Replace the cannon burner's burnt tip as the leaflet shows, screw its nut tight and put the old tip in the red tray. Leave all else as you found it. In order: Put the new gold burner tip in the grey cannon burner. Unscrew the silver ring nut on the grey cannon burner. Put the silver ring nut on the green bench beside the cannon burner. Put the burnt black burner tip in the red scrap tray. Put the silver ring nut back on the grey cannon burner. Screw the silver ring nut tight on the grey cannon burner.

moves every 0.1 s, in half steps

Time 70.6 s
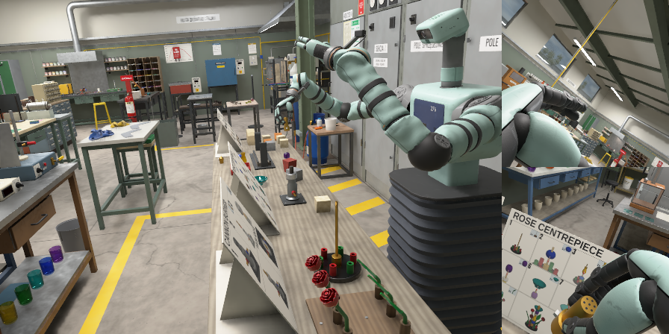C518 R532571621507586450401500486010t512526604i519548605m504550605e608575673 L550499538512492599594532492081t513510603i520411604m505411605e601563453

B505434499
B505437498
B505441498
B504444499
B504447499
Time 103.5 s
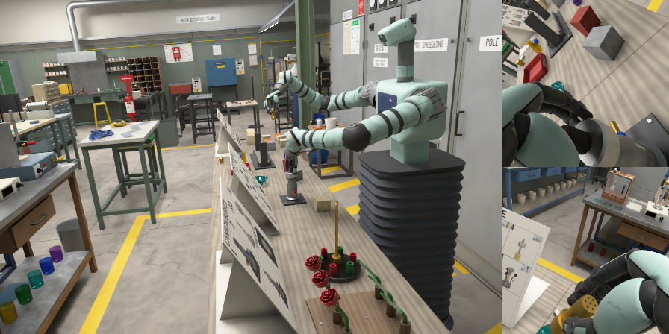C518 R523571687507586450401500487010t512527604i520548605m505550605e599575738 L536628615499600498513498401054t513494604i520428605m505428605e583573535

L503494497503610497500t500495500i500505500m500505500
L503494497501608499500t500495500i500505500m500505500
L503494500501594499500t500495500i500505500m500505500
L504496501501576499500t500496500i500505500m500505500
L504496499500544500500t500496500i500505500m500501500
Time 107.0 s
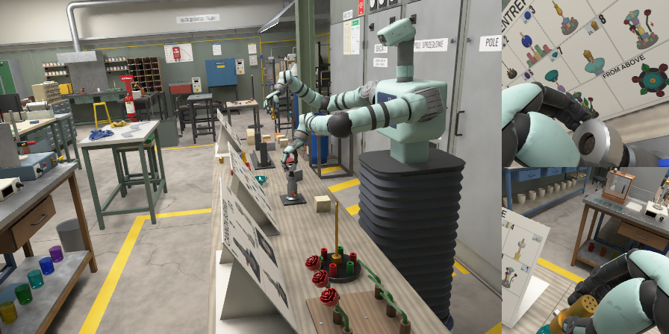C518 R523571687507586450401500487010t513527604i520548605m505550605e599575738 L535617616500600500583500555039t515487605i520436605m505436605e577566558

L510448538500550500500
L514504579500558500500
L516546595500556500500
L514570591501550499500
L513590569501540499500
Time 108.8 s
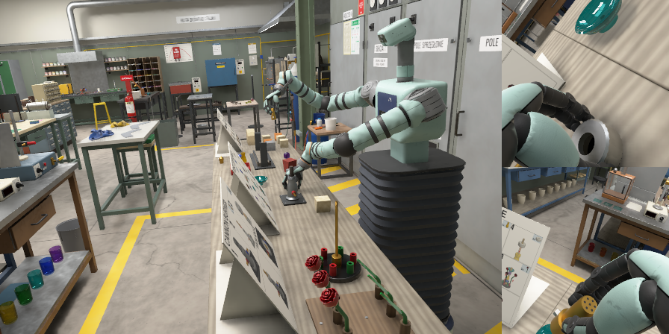C518 R523571687507586450401500487010t512527605i519548605m505550605e599575738 L539655643500600500600500499040t514488605i520435605m505435606e585589574

L503496497t500501500i500499500m500499500
L503492497t500501500i500499500m500499500
L503478497t500501500i500498500m500498500
L503458497t500502500i500497500m500498500
L501426496t500507500i500493500m500493500e482464484
L501398490506498500500t500509500i500491500m500491500e476452470
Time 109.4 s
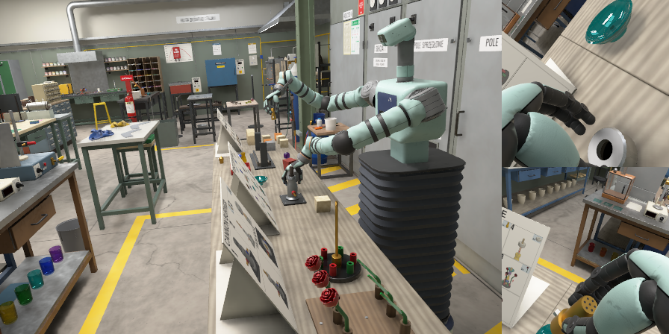C518 R523571687507586450401500487010t512527605i519548605m505550605e599575738 L539646643499600500600501499048t514491605i521431606m505431606e583585571

L499384476528492500500t499506500e480460435
L499386465549486501500
L500400458562484503500
L500420452566482504500t500498500i499502500m501503500
L500442441568478509500t500492500i499508500m501508500
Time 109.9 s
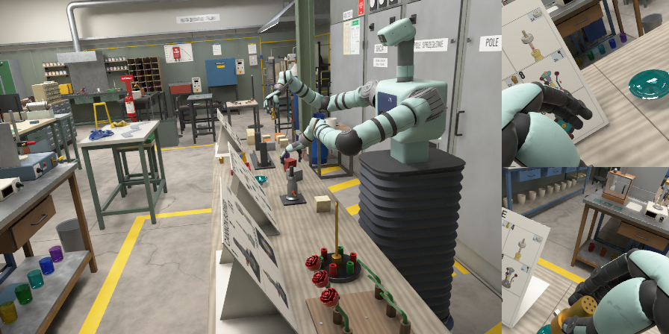C518 R523571687507586450401500487010t512527605i519548605m505550605e599575738 L538618635494590543599501511060t513497605i520424605m505424606e583581546

L500460426566476513500t500499500i500501500m500501499
L500484404559472514500t500491500i500504500m500504499
L500508395551470514500t500498500i500503500m500504500e593564410
L497536432533480510500t500497500m500505500
L494556477513492504500t500497500i500505500m500504500
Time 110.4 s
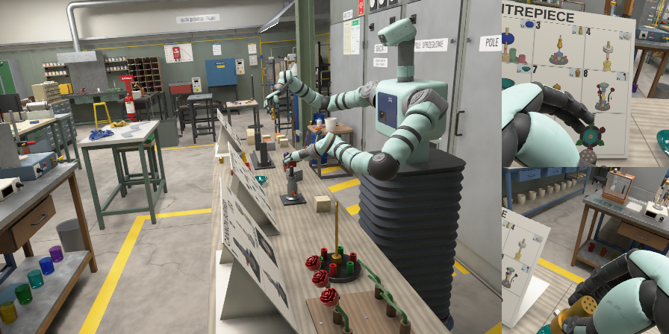C518 R523571687506586450401500487010t512527605i519548605m505550605e599575738 L537616614472558576594500534046t513490605i520431606m506432605e603597522

L494548497t500493499m500503499
L499530501t500500499i500502500m500502500
L503514500t500497500i500503500m500503500
Lt500501500i500500499m500500501
Li500500499
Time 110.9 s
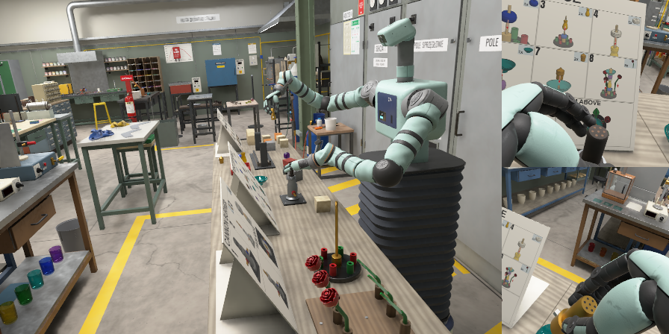C518 R523571687507586450401500487010t512527605i519548605m505550605e599575738 L536624614471557577594500535038t513486604i520436605m505435605e606602523

Li500499500m500499500
Lt500498500i500502500m500503499
L503500497t500495500i500504500m500506499
Li500504500m500505500
Lt500496500i500504500m500504500
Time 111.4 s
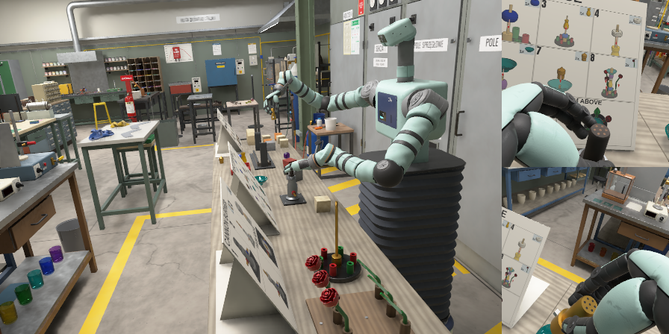C518 R523571687507586450401500487010t512527605i519548605m505550605e599575738 L536624614471557577594500535032t513483604i520438605m505439605e606602523

Lt500496500i500504500m500504500
Lt500496500i500504500m500505500
Lt500496500i500504500
Lt500496500i500504500m500504500
Lt500496500i500504500m500505500
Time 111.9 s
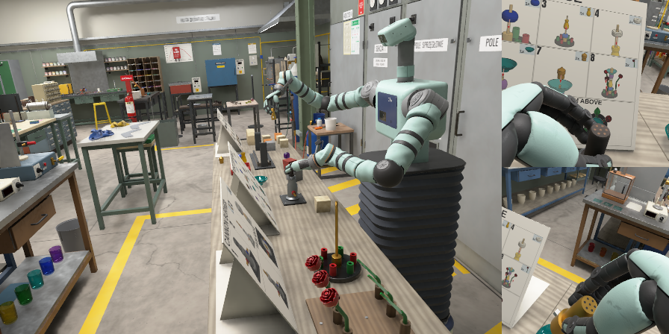C518 R523571687507586450401500487010t512527605i519548605m505550605e599575738 L536624614471557577594500535021t513478604i520444605m505445605e606602523

Lt499496500i500504500
Lt499496500i500504500m500505500
Lt500501500i500504500m500501500
Li500504500m500499500
Li500504500
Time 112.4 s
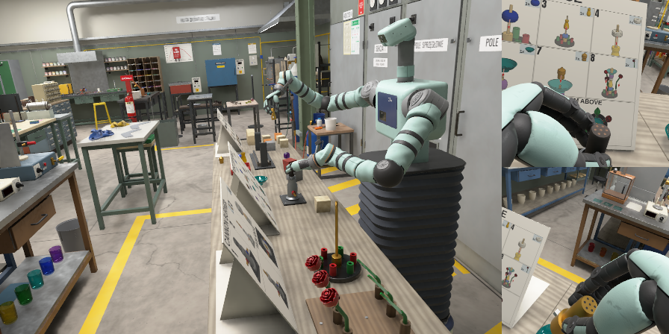C518 R523571687507586450401500487010t512527605i519548605m505550605e599575738 L536624614471557577594500535016t513477605i520449605m506448605e606602523

Lt500492499i500501500m500503499
Lt501487497i499502499m500506498
Lt500490498i499501499m500504499
Li499503499m499504499
Lt500490497i499504498m499505498
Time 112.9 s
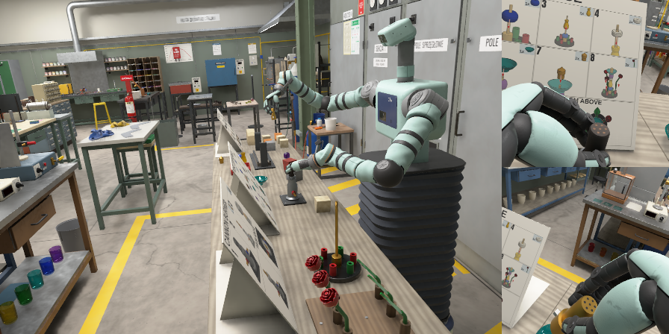C518 R523571687507586450401500487010t512527605i519548605m505550605e599575738 L536624614471557577594500535013t513475605i520449605m506449605e606602523

Rt500515495i499495499 Li499505498m499506498
Lt501489496m500507497
Lt501488497
Li500505499
hold
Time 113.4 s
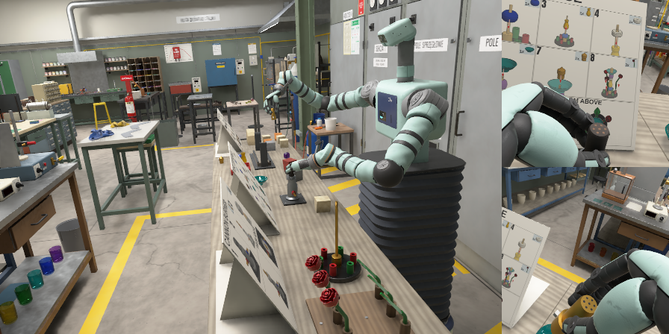C518 R523571687507586450401500487010t512527605i519549606m505550605e599575738 L536624614471557577594500535013t513474604i520449605m505449605e606602523

L503496497t501487496i499506498
L503486497i499506498
L503474500e489484497
L503460500m499507497
L504450493500498500500t501486496
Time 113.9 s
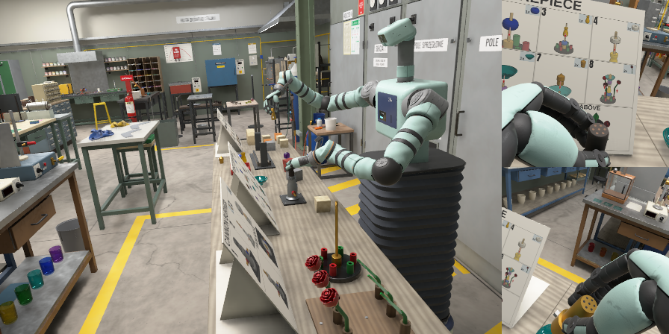C518 R523571687507586450401500487010t512527605i519549606m505550605e599575738 L536619614471557577594500535012t513474605i520450605m505449605e604599522

L513446465500494500500t501485495i499507498m500508497
L525450432500488500500m500508497e524472451
L535468402500480500500e550476434
L541486383500476500500e572480428
L544494377501472501500e588488432
